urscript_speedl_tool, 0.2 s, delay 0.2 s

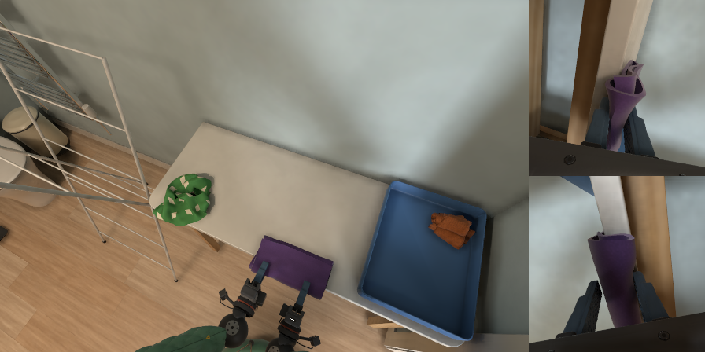R 56 954 122, 43 -5 90, 2 100 4, 39. L -76 944 181, 43 20 88, 8 -98 19, 17. Base. Camera 953, -7 87 49, 100 8 0

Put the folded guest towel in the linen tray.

speedl(in_tool([0.003, -0.011, -0.014, 0.03, 0.00, 0.01]), a=5) # right
rq_move(203) # right
speedl(in_tool([0.000, 0.000, 0.000, 0.00, 0.00, 0.00]), a=5) # left
rq_move(236) # left
set_base([0.000, 0.000, 0.00])
